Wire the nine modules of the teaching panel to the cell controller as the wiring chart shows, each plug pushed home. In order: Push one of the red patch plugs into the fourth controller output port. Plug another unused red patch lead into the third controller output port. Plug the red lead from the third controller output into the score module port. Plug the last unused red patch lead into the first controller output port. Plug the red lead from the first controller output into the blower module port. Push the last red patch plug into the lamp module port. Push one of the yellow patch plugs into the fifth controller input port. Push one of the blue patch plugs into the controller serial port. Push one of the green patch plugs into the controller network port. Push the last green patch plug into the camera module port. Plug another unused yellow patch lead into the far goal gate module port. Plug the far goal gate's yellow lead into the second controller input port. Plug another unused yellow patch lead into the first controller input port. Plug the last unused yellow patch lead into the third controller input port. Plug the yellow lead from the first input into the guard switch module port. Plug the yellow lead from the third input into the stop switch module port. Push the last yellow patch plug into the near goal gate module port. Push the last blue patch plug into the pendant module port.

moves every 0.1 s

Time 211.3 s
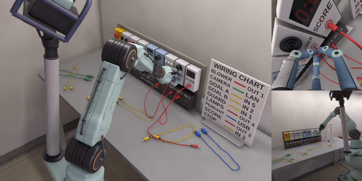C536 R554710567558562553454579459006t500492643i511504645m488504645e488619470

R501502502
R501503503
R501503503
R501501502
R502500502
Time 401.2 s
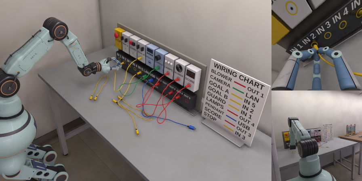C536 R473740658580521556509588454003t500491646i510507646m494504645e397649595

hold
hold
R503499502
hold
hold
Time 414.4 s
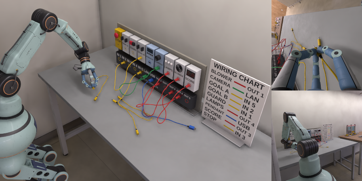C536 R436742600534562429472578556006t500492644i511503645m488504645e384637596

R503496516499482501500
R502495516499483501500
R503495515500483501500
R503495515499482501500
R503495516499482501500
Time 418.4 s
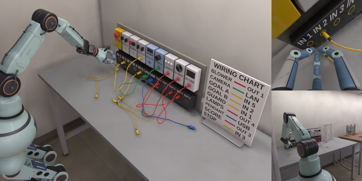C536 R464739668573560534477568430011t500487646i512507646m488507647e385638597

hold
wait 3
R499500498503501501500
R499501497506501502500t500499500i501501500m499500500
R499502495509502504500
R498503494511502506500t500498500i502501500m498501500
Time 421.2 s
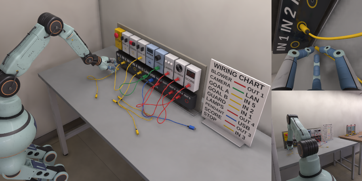C536 R465751665561561550452579461017t500484646i514508646m486508647e393643594

R508508507
R503508503
R501508501
R500508499
R500507498
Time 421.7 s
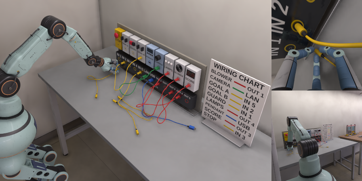C536 R468755667561561550453579461016t500484646i514507646m485507646e394647596

hold
Rm501504500
Ri501504502m501505501
Ri501505502
Ri501506502m501506501
Rm501507501
Ri502507502
R500504500m501508501
Ri502507502
Ri502508502m501508501
Ri502508503m501509501
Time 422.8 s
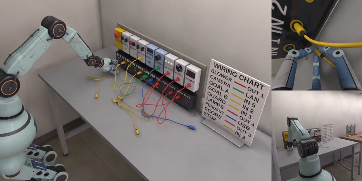C536 R468755667561561550453579462016t500484646i514506646m485506646e395647596

Rt500503500i499504502m501506501
Rt500503499i497500499m505501499
Rt500506497i493497496m508497496
Rt500506497i491496495m511496495
Ri491498496
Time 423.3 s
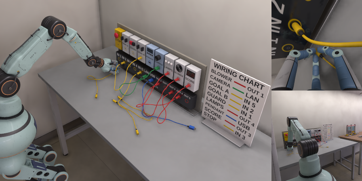C536 R468756667561561550453579461008t500490644i512503644m488503645e395648596

Rt500503499
Ri491499497
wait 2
R501494500
R500487500499500499500
R497482500497501495500i491498496m510498496
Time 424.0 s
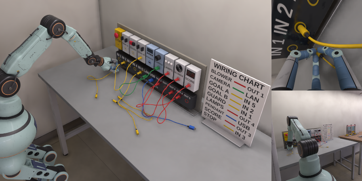C536 R468752667562561549454579460007t500491644i512504645m487503645e394646596

R493482500494502492500
R491484501491502489500
R492485500489503488500m510499496
R492486500488504489500
R492486500487504490500
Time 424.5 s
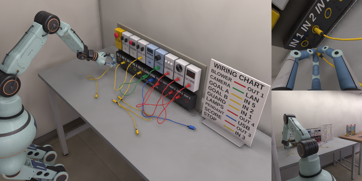C536 R463743666576555535467579448007t500491644i512503645m488503645e387641598

R493488500488504493500
R495490500490504495500
R501493503493503497500
R505497506
R505499504i490498495m510499495
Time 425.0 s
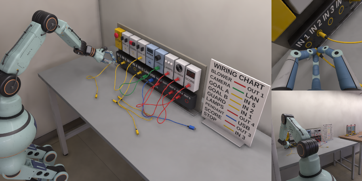C536 R463739668581554524469573439006t500491644i512503645m488503645e383641601

hold
hold
hold
Rt500500501
Rt500500501
Rt500500499
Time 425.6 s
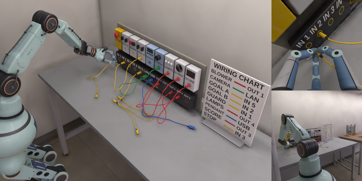C536 R464739668581554524469573439006t500491644i512503645m488503645e383642601

Rt500500499
hold
hold
R501498503500501499500
R502497506501501497500
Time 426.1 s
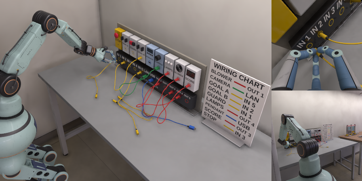C536 R464738668582553524470574440007t500491643i512503645m488503645e383642601

R502497507502500497500
R502497506502500498500
R502498503
R501499501500500499500m511499495
hold
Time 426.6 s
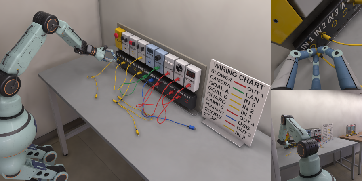C536 R465737670583550525472576441006t500491643i512503645m488503645e383643603

hold
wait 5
R501502501
R502503501
R502503501t500499501
R502503502
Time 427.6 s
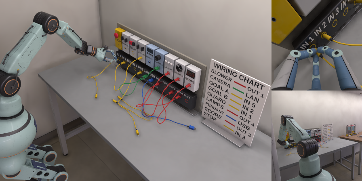C536 R465738671583550525472576441007t500491644i512503645m488503645e384644603

R502502502t500502499i492499496m509499496
R503500502
Rt500502499
R501500501i491498496m509498496
Ri491497496
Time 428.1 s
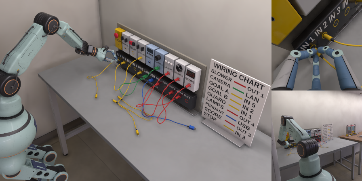C536 R466739671583550525472576441006t500491643i512504645m488504645e384645604

hold
hold
R502500501i489496495m511497495
R503500502
R503500502
R503500502
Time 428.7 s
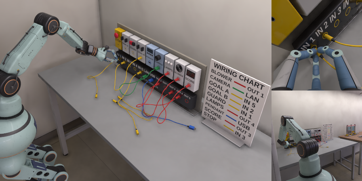C536 R467739672583550525472576441006t500491643i512504645m488503645e384646604

R503500502
R503499502
Rm512497495
Ri489497495
hold
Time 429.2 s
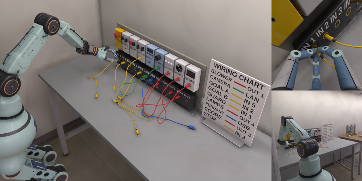C536 R467739672583550525472576441006t500492643i512504645m489504645e384646604

Rm511497494
hold
Ri488497494
R501500500i491498496m509498496
R500500500i497499499m503499499
R500500499t500499500i501501500m499501500
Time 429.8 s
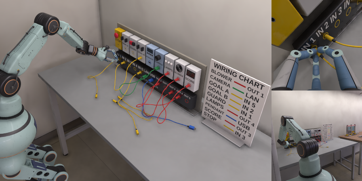C536 R467739672583550525472576441006t500492643i512503645m488504645e384646604

R500501497503497496500t500497500i502501500m498501500
R499503495505493493500t500499500i500501500m500501500
R497504495506490491500t500497500i502501500m499501500
R496503495506490491500t500492501i506505500m495505500
R496503495506490492500t500490502i506506501m494507501
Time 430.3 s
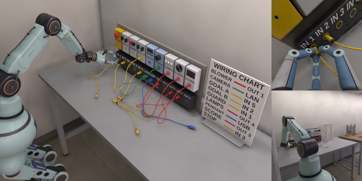C536 R466739670584536540491583446017t500485644i516506645m484506645e386646602

R497503495506490491500t500491502
R497503495507490491500t500494502i502504501
R497503495506490492500i501502501
R498503497504493495500
hold
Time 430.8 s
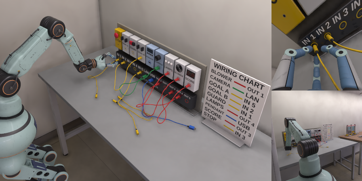C536 R464740669580521556509588454029t500478646i520511646m480511646e391650601

hold
hold
R500500501t500504500i496498500m504498500
R500499501
Rt500504500i496498500
Rt500504500i496498500m504498500
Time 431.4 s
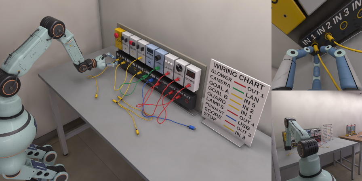C536 R464740669580520556509588454022t500481646i516509647m483509646e391650601

Rt500504500i496498500m504498500
Rt500504500i496497500m504498500
Rt500504500i496497500m504498500
Rt500504500i496497500m504498500
Rt500504500i495498500m504498500
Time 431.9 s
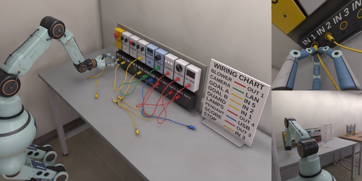C536 R464740669580520556509588454010t500487646i511506647m488507647e391650601

Rt500504500i499500500m504498500
Rt500504498i493496496m506497497
Rt500513492i482489487m517490488
Rt500517489i476486482m523487483
Rt500512493i483490489m516490489
R501500502t500510495i485491491m514492491
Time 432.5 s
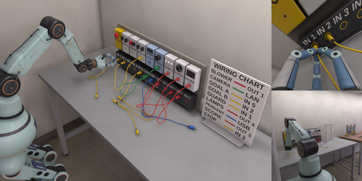C536 R464740669580520556509588454004t500490645i508505646m491505646e391650601

R503500503t500506498i490495495m509495495
R505500505t500503499i494497497m505497497
R507500506
R507500507i494496497
R508501508
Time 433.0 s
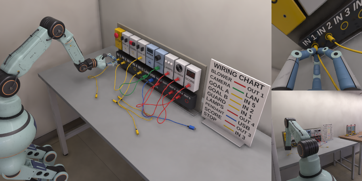C536 R465740670580521556509588454005t500490646i509506646m490506646e392650601

R508501507
R507500506
R507501506
R507501506
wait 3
R503501502
